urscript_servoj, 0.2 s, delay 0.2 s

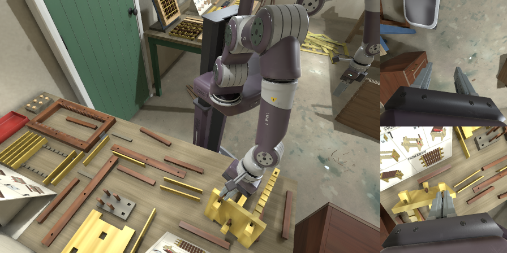R joints 32 19 33 106 -48 28 -88, 309 -440 232, -15 -32 -93, -97 -14 20, 7. L joints 27 8 29 114 0 28 -27, 335 330 272, 0 0 -100, 1 100 0, 54. Torso joints 833. Base. Camera 418 -701 845, -49 45 -75, 66 75 2
servoj([0.5651, 0.3337, 0.5677, 1.8469, -0.8432, 0.4937, -1.5368]) # right
rq_move(237) # right
servoj([0.4749, 0.1481, 0.5117, 1.9885, -0.0026, 0.4886, -0.4782]) # left
rq_move(108) # left
set_torso([0.833])
set_base([0.000, 0.000, 0.0000])

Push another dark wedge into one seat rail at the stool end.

servoj([0.5616, 0.3398, 0.5902, 1.8326, -0.8807, 0.4798, -1.5010]) # right
rq_move(254) # right
set_base([0.000, 0.000, 0.0002])
